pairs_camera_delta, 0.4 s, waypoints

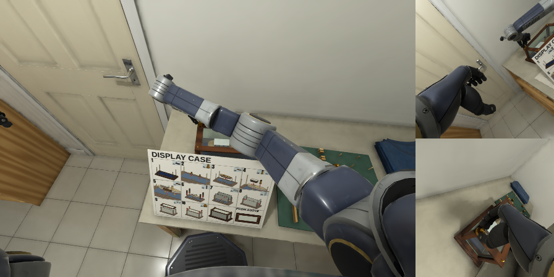R -33 -73 755, 0 55 83, 96 -25 16, 15, tips 15 32 123, 23 62 124, 6 62 123, -10 43 56, -22 42 51. L -457 0 379, 8 38 92, -36 87 -33, 66, tips 15 -6 125, 21 -87 125, 4 -87 125, -12 -88 122, -27 -89 109. Base. Head -9 56. Camera 1577, 0 -55 -83

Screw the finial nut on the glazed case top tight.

R: position x=+0 y=-2 z=+2 rotation rx=+0.2 ry=+0.0 rz=+0.0 grip=+9 thumb thumb_x=+0 thumb_y=-5 thumb_z=+1 index index_x=+0 index_y=+4 index_z=+1 middle middle_x=+0 middle_y=+5 middle_z=+2 ring ring_x=+0 ring_y=-3 ring_z=+9 little little_x=+1 little_y=-4 little_z=+5 | L: position x=-1 y=+0 z=+1 rotation rx=-0.1 ry=+0.0 rz=+0.0 thumb thumb_x=+0 thumb_y=+0 thumb_z=+0 index index_x=+0 index_y=+0 index_z=+0 middle middle_x=+0 middle_y=+0 middle_z=+0 ring ring_x=+0 ring_y=+0 ring_z=+0 little little_x=+0 little_y=-1 little_z=+0 | base forward=+0 left=+0 turn_left=+0.0
